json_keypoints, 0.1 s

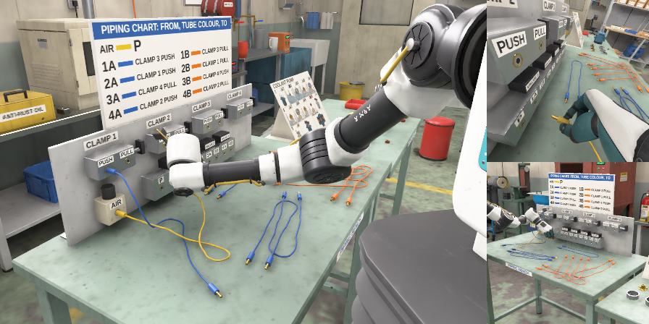R 331 -693 54, 27 -32 -91, -76 -65 0, 0, tips 16 37 125, 16 55 126, 6 44 66, -10 42 59, -22 41 53. Base. Camera 374 247 528, -18 -91 -38, -98 20 1
{"arm": {"points": [298.3, -655.1, 163.2, 338.8, -686.7, 54.3, 323.7, -699.7, 54.2], "thumb": [16.1, 37.0, 124.6], "index": [16.4, 55.0, 125.7], "middle": [6.3, 44.4, 66.2], "ring": [-9.6, 41.9, 59.2], "little": [-21.8, 41.0, 53.2]}, "base": [0.0, 0.0, 0.000]}

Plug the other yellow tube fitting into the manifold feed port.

{"arm": {"points": [307.2, -647.5, 166.2, 352.0, -674.2, 57.7, 338.1, -689.3, 57.6], "thumb": [16.1, 42.8, 123.3], "index": [17.3, 49.6, 123.8], "middle": [6.2, 44.4, 65.7], "ring": [-9.6, 41.9, 59.3], "little": [-21.5, 41.0, 52.9]}, "base": [-0.1, 0.1, 0.000]}
